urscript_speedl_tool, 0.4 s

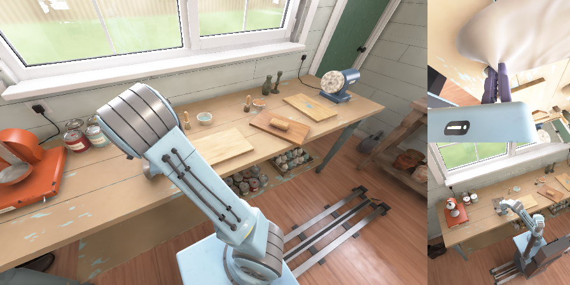R -252 582 447, -6 98 18, -31 -19 93, 3. Base. Camera 1525, 0 70 71, 100 0 0

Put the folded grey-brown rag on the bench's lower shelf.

speedl(in_tool([0.001, 0.043, -0.193, -0.64, -0.01, 0.00]), a=5)
rq_move(254)
set_base([0.000, 0.000, 0.000])
